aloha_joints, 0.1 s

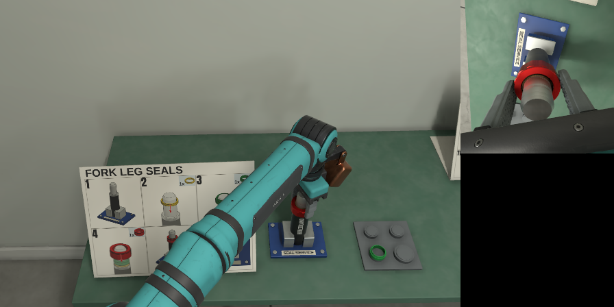R joints -43 4 92 0 84 29, 529 436 166, -1 0 -100, -25 97 0, 55. Base. Camera 245 -181 1041, 12 68 -72, 98 -19 -2
[-0.750, 0.074, 1.612, 0.001, 1.460, 0.498, 0.50, 0.000, 0.000, 0.000]

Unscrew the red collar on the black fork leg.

[-0.748, 0.071, 1.617, 0.003, 1.448, -0.193, 0.41, 0.000, 0.000, 0.000]
